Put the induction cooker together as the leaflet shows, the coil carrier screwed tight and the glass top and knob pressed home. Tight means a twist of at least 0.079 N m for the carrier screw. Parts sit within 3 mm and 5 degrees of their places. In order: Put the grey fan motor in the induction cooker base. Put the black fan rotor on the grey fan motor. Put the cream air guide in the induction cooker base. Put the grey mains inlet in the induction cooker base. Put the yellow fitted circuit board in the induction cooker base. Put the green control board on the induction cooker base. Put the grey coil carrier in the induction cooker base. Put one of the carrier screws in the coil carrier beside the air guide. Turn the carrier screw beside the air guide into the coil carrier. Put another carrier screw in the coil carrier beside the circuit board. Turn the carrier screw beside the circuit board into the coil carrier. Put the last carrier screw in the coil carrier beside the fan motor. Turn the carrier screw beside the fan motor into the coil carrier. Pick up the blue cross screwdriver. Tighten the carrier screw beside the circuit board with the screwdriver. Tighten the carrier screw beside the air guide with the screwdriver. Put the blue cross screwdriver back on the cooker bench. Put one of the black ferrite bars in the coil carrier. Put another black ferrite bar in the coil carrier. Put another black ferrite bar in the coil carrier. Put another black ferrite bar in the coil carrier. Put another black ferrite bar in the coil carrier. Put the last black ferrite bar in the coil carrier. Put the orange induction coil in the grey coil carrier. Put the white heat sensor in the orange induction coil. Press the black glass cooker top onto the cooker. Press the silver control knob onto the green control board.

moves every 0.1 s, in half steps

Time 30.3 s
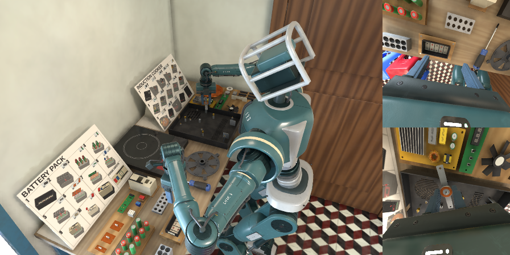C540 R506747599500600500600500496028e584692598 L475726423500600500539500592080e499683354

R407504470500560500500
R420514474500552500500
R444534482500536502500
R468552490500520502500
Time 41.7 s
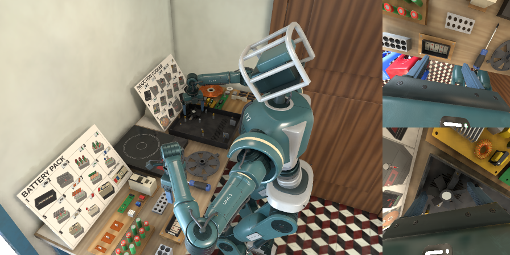C540 R490759597500600499595500530100e565700592 L475726423500600500539500592080e499683354

hold
hold
hold
R500482500
R502462502500500500460
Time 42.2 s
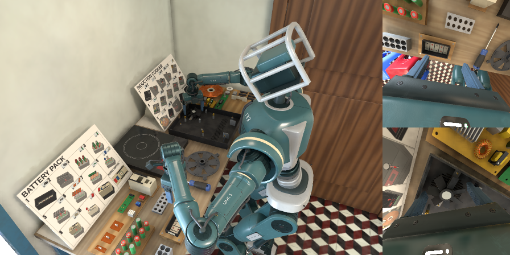C540 R490758597500600500595500530095e565699593 L475726423500600500539500592080e499683354

R514448508500496500460
R530448517500488500460
R555464533500480500460
R579484544500472500460
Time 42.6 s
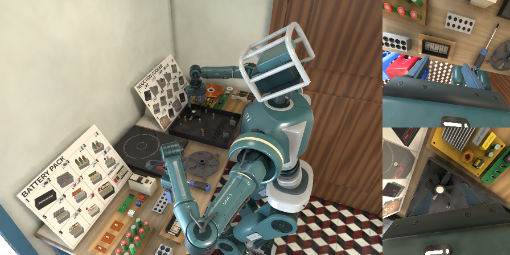C540 R496748601500600500592500538065e572695596 L475726423500600500539500592080e499683354

R593498552500466498460
R595500553500464498461
R597502553500464500500
R600500555500464500500
